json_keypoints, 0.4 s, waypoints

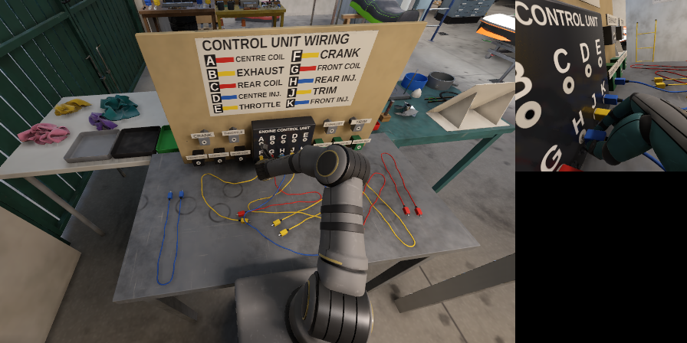R 636 -52 63, 78 0 -62, -1 -100 -1, 2, tips 12 29 104, 14 51 105, 6 38 53. Base. Head -8 49. Camera 16 148 707, 65 -9 -75, -14 -99 0
{"arm": {"points": [542.1, -51.2, 137.7, 636.1, -40.3, 63.0, 635.9, -62.7, 62.9], "thumb": [11.6, 29.2, 103.7], "index": [13.6, 50.5, 105.2], "middle": [5.6, 37.8, 52.7]}, "base": [0.0, 0.0, 0.000], "head": [-0.141, 0.855]}

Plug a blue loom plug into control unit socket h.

{"arm": {"points": [553.6, -48.0, 137.6, 647.7, -38.1, 63.0, 647.6, -58.1, 62.9], "thumb": [16.6, 51.2, 94.7], "index": [17.1, 28.4, 95.1], "middle": [5.6, 37.8, 52.6]}, "base": [0.0, 0.2, 0.000]}
